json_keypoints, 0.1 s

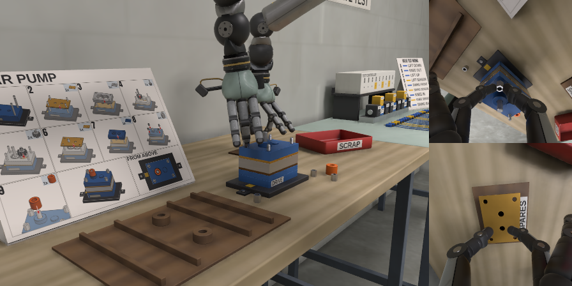R 644 -237 69, 0 1 -100, -100 1 0, 24, tips 0 -22 145, 23 103 129, 0 20 147, -23 102 129. L 478 51 117, -10 -10 -99, 64 -77 1, 9, tips 0 13 146, 23 -103 128, 0 -14 144, -23 -104 128. Base. Camera -32 737 287, 65 -73 -21, -75 -66 -1
{"right": {"points": [644.3, -238.1, 189.5, 666.3, -237.5, 69.4, 621.9, -237.1, 69.5], "thumb": [0.0, -22.1, 145.3], "index": [23.0, 103.0, 128.6], "middle": [0.0, 20.0, 146.5], "ring": [-23.0, 102.3, 129.3]}, "left": {"points": [490.1, 63.2, 235.4, 487.6, 40.5, 116.7, 469.1, 62.4, 116.3], "thumb": [0.0, 12.6, 145.9], "index": [23.0, -103.3, 128.5], "middle": [0.0, -13.8, 144.4], "ring": [-23.0, -103.6, 128.1]}, "base": [0.0, 0.0, 0.000]}

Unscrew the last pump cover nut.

{"right": {"points": [644.2, -238.1, 189.5, 666.3, -237.7, 69.4, 621.9, -237.2, 69.5], "thumb": [0.0, -23.0, 145.5], "index": [23.0, 102.9, 128.7], "middle": [0.0, 20.4, 146.4], "ring": [-23.0, 102.3, 129.4]}, "left": {"points": [490.0, 63.7, 234.6, 487.4, 48.8, 115.2, 469.0, 56.4, 116.3], "thumb": [0.0, 7.4, 144.3], "index": [23.0, -103.3, 128.4], "middle": [0.0, -4.7, 140.7], "ring": [-23.0, -103.6, 128.0]}, "base": [-0.1, -0.1, 0.000]}
